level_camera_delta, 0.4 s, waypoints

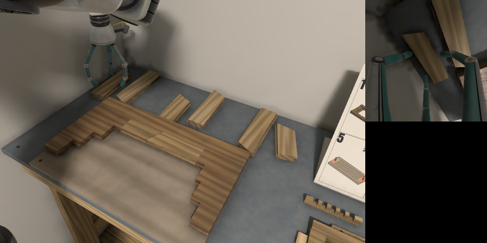R -243 537 849, 0 100 0, 7 0 -100, 88, tips 0 -51 200, 44 25 200, -44 25 200. Base. Camera 563, 2 65 76, 100 -3 0

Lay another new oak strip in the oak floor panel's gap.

R499514500500500500501t500500500i500500500m500501500 B500500500
